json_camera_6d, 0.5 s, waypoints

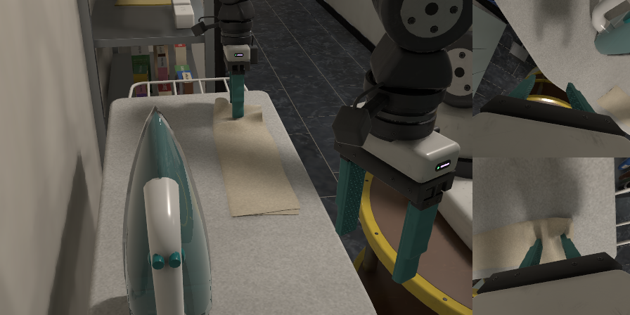R 1 -108 1169, 1 92 38, -10 -38 92, 45. L 147 92 564, -1 85 52, -53 -45 72, 76. Camera 1411, 1 -86 -52
{"right": {"position": [0.001, -0.108, 1.169], "rotation": [-0.995, 0.045, -0.085, -0.095, -0.381, 0.920], "gripper": 0.045}, "left": {"position": [0.147, 0.092, 0.564], "rotation": [-0.850, 0.268, -0.453, -0.526, -0.447, 0.723], "gripper": 0.076}}

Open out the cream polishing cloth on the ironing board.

{"right": {"position": [-0.001, -0.138, 1.169], "rotation": [-0.995, 0.043, -0.085, -0.095, -0.450, 0.888], "gripper": 0.073}, "left": {"position": [0.147, 0.092, 0.565], "rotation": [-0.850, 0.268, -0.453, -0.526, -0.447, 0.723], "gripper": 0.076}}
